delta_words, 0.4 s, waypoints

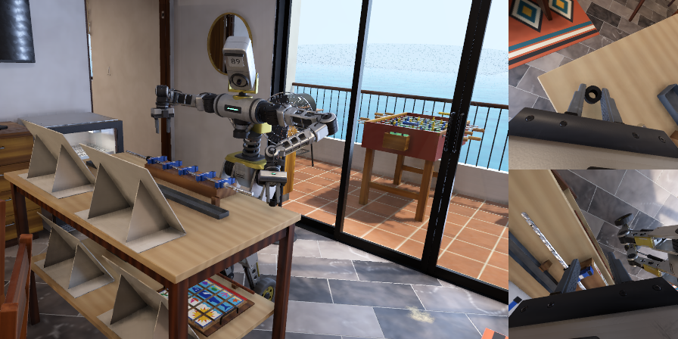R -468 422 2061, 0 100 0, 82 0 57, 50. L 105 561 1462, 4 76 -65, -99 -5 -12, 28. Base. Camera 610, 1 29 96, 100 -5 0

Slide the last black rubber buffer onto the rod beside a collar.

R right 0 L left 17 up 21 near 2 tipaway 25 ccw 9 tipleft 19 close 10 B500500500
